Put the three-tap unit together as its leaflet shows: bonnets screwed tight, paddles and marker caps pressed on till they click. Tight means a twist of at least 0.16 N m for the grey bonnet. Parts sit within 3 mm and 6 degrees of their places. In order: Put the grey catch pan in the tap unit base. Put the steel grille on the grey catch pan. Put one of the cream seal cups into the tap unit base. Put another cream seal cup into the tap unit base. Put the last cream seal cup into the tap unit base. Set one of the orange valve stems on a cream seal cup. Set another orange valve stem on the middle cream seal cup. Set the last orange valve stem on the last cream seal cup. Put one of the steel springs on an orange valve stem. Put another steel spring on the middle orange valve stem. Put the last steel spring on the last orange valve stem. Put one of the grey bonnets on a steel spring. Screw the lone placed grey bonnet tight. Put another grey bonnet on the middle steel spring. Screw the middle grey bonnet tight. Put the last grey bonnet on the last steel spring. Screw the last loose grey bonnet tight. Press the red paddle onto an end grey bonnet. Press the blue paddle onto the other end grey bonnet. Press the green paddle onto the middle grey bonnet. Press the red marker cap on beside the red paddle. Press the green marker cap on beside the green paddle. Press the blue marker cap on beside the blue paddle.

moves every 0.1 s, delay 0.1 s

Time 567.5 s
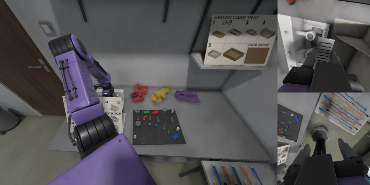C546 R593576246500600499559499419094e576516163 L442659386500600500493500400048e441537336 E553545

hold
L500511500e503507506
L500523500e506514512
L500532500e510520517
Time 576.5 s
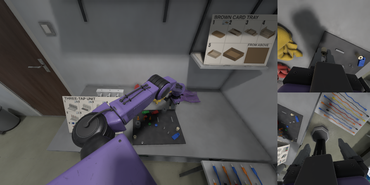C546 R593576246500600499559499419094e576515164 L569673379500600500526500403018e521574329 E553545

L434470521499488501500
L431478521499487501500
L428481520499487501500
L426481520499487501500
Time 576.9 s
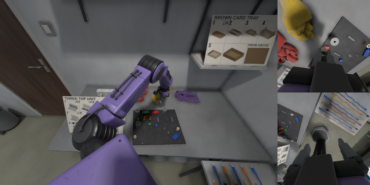C546 R593576246500600499559499419094e576516163 L543662387500600500542500409018e509551334 E553545

L426483519500486501500
L426486518500486500500
L426489517500486500500
L425490516500486500500
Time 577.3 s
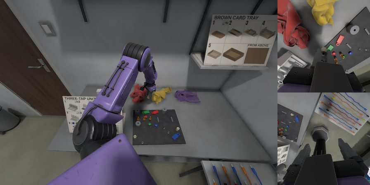C546 R593576246500600500559499419094e577516164 L519657393500600500555500416018e499544338 E553545

L425492514500486501500
L424494512500486501500
L424496511499487501500
L423498510500487501500
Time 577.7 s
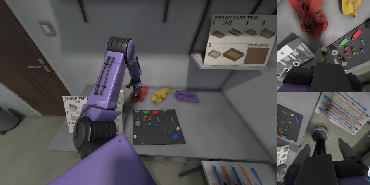C546 R593576246500600499559499419094e576516163 L492654399500600500569500427018e484539341 E553545

L424498508500486501500
L424499506500486500500
L423499504500486500500e466504503
L422501501500487500500e466507502
